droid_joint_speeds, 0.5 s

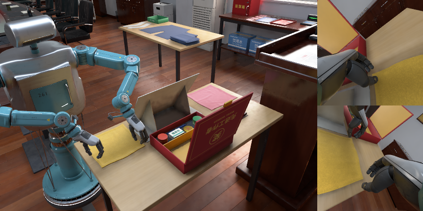R joints 97 15 -106 84 63 -44 46, 571 24 77, -1 0 -100, 79 61 -1, 30, tips 15 24 125, 21 69 125, 4 69 125. L joints 88 45 -99 95 42 -65 84, 597 254 49, 0 0 -100, -96 -30 0, 26, tips 15 -27 124, 21 -68 125, 4 -69 125. Torso joints 258. Base. Camera 1433 -224 854, -68 50 -53, 62 79 -5

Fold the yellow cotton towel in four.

[-0.15, -0.24, 0.02, -0.26, -0.25, -0.16, 0.41, 0.68, 0.000, 0.000, 0.000, 0.000, 0.000, 0.000, 0.000, 0.000, 0.000, 0.00, 0.00, 0.00, 0.00, 0.00, 0.00, 0.00, 0.69, 0.000, 0.000, 0.000, 0.000, 0.000, 0.000, 0.000, 0.000, 0.000, 0.000, 0.000, 0.000, 0.000]
